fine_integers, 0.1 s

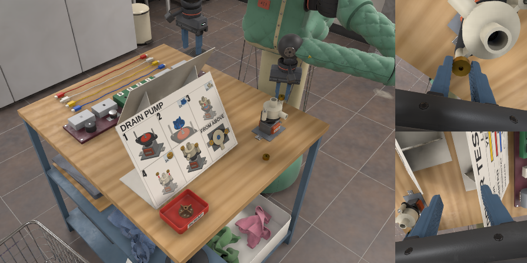R 734 -38 332, 0 0 -100, -18 -98 0, 55. L 561 259 141, 0 0 -100, 35 -94 0, 24. Base. Camera 1681 645 948, -62 -43 -65, -57 82 0
73440,-3828,33210,-31290,2774,43,5480,56057,25906,14079,-30877,-5615,7,2445,0,0,0

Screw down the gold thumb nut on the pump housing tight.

73428,-3850,33113,-31285,2774,59,5480,56056,25823,14023,-31310,2296,7,1853,-8,3,-1
